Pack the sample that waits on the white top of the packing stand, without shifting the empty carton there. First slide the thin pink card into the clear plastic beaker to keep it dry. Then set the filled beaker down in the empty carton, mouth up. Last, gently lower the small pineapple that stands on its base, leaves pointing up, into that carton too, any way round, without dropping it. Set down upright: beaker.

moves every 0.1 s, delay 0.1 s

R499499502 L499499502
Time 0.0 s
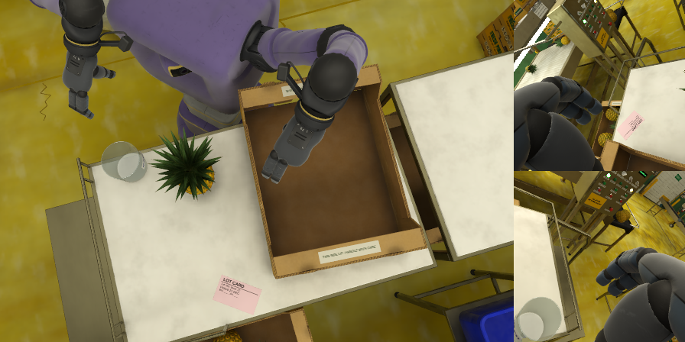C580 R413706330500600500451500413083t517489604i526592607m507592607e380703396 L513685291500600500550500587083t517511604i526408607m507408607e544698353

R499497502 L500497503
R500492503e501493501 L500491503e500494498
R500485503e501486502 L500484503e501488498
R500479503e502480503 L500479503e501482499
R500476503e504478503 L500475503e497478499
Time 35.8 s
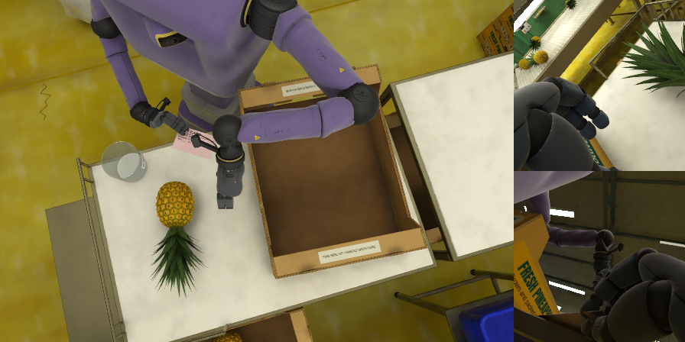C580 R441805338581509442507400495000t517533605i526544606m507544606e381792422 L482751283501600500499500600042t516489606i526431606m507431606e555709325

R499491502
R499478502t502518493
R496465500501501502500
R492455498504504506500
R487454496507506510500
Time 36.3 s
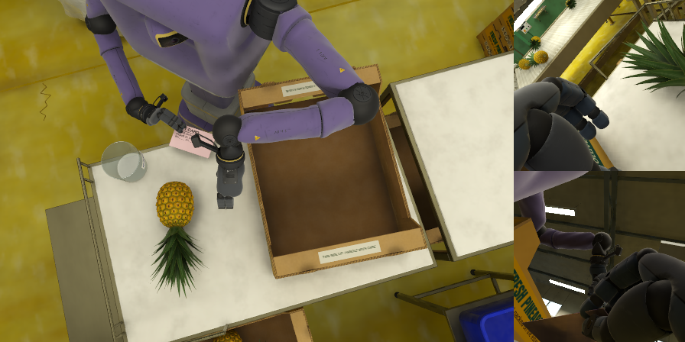C580 R439793337579514441511401492000t517533605i526544606m507544606e373791426 L482751283501600500499500600042t516489606i526431606m507431606e555709325

R484458494509507512500
R483462493510507513500
R484464493510508514500 L500499501
R483464493510508514500
R484465493511508514500
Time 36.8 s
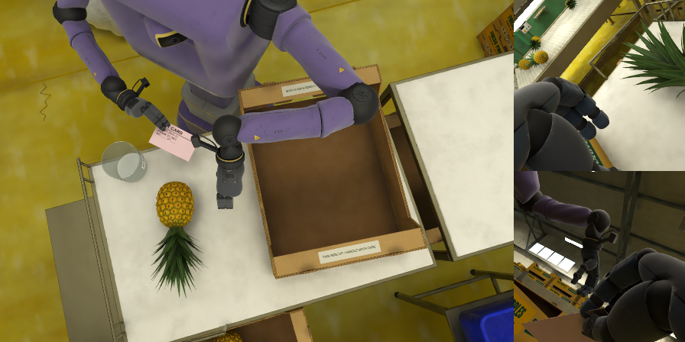C580 R430773332563543436532410471000t517533605i526544606m507544606e351778425 L482751283501600500499500600042t516489606i526431606m507431606e555709325

R484465493511508514500
R484465493510508514500
R484466492510508514500e473433476
R484467492511508515500e481431478
R484466492511508515500e486425480
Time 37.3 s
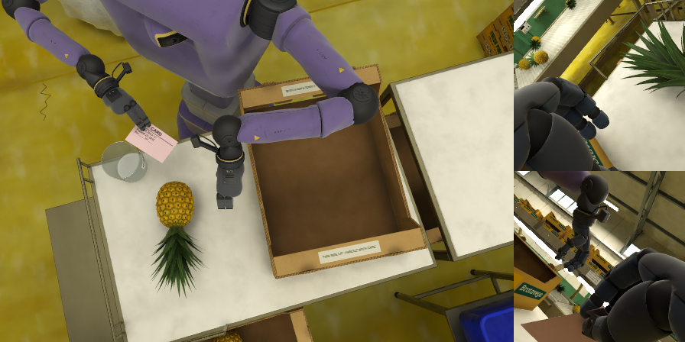C580 R420754327536572440549431447000t517533605i526544606m507544606e335744412 L482751283501600500499500600042t516489606i526431606m507431606e556709325

R484465492510508515500
R484466492510508515500
R484467491511508515500
R485474489511509514500
R487484488510508514500
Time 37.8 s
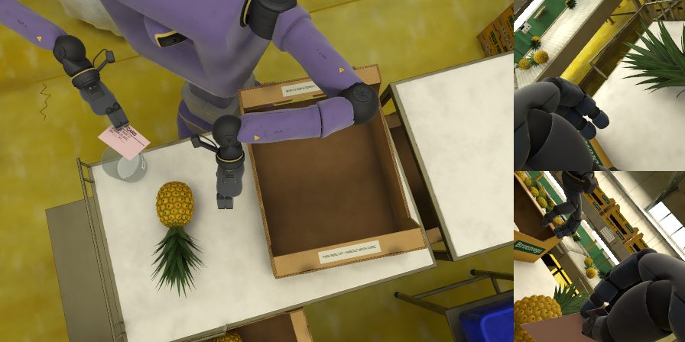C580 R411740322510587451554454429000t517533605i526544606m507544606e336706406 L482751283501600500499500600042t516489606i526431606m507431606e556709325

R489497486510508514500
R491506484510508514500
R494511485509507512500
R495510489506505509500
R497506495503503506500
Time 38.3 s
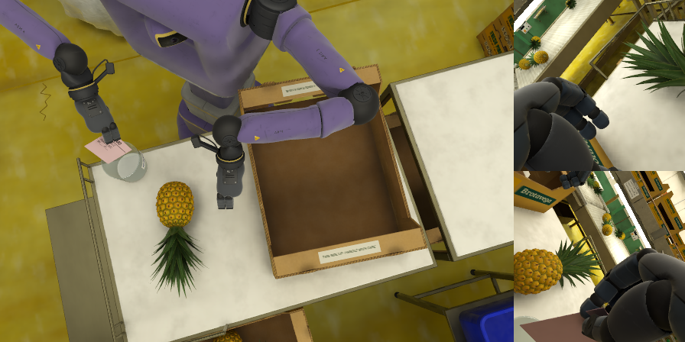C580 R407743314484593467551479417000t517533605i526544606m507544606e347693398 L482751283501600500499500600042t516489606i526431606m507431606e556709325

hold
R499499502
hold
hold
R501511500501500500500
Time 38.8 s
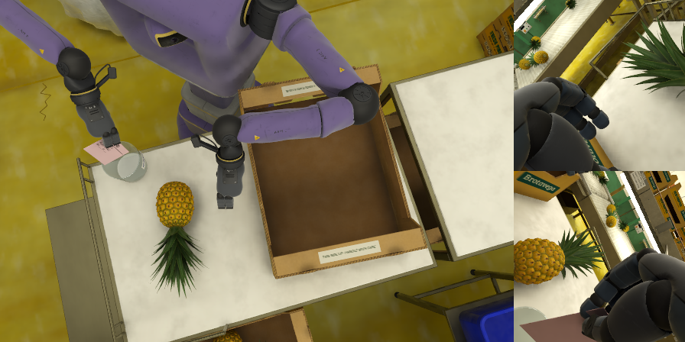C580 R406744314482593468551481416000t517533605i526544606m507544606e348693397 L482751283501600500499500600042t516489606i526431606m507431606e556709325

R501525499
R501535498e501521490
R501539497e502524489
R502541497e503526489
R502538498501500500500e503528490
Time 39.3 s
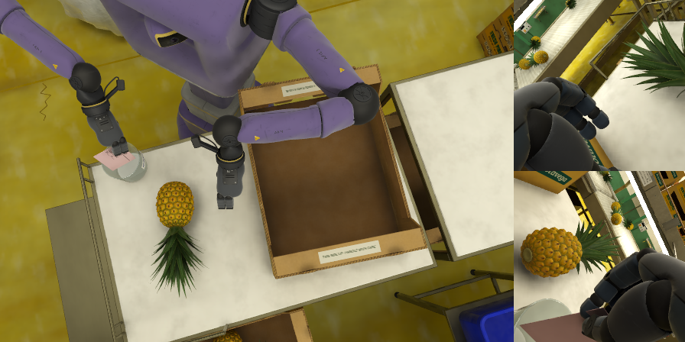C580 R407762312481593469551482416000t517533605i526544606m507544606e349704392 L482751283501600500499500600042t516489606i526431606m507431606e556709325

R501530499e502524493
R500522500e501517496
R500516502e501514497
R500513502e502511497
R499507502e500507499
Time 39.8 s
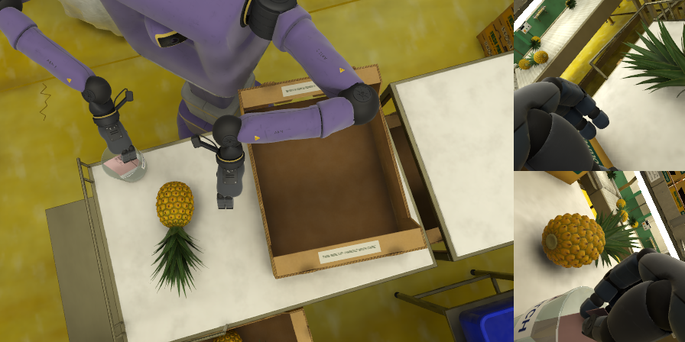C580 R407776311481594470551483416000t517533605i526544606m507544606e349713390 L482751283501600500499500600042t516489606i526431606m507431606e556709325

R499502502e501502499
hold
hold
hold
hold
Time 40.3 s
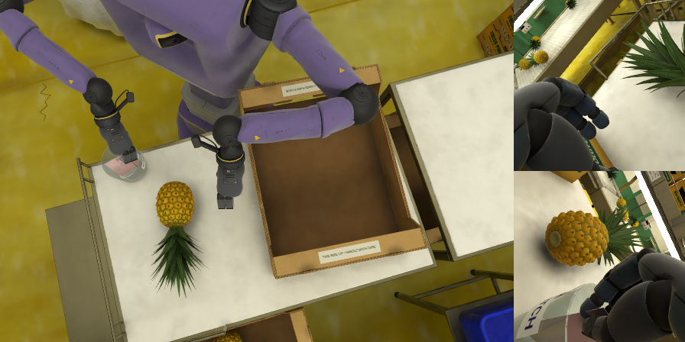C580 R407776311481594470551483416000t517533605i526544606m507544606e349714390 L482751283501600500499500600042t516489606i526431606m507431606e556709325

Rt501509497i500494497m500497498 Lt500496500i500502500m500501500
Rt500501500i500501500m500501500 Lt501485498i500510498m500505499
Rt500498500i500502500m500502500 Lt501495500i500504500m500502500
Rt500496500i500504500m500504500 Lt501484497i500512497m500507499
Rt500490500i500512500m500512500 Lt500505501i500499501m500499501
